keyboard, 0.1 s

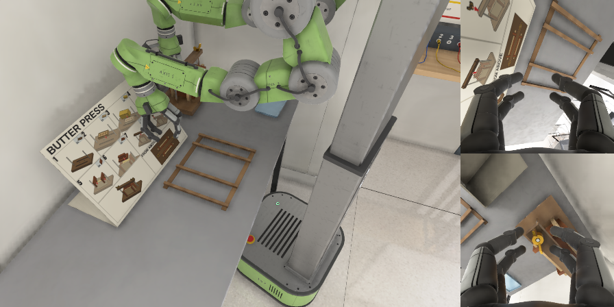R -215 647 1011, 0 100 1, -50 0 87, 41, tips 18 -29 146, 18 29 146, -18 29 146, -18 -29 147. L -195 659 694, 26 96 -10, 97 -26 -2, 46, tips 18 30 146, 18 -31 147, -18 -31 146, -18 31 146. Base. Camera 819, 0 74 68, 100 0 0

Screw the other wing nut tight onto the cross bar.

R> x7
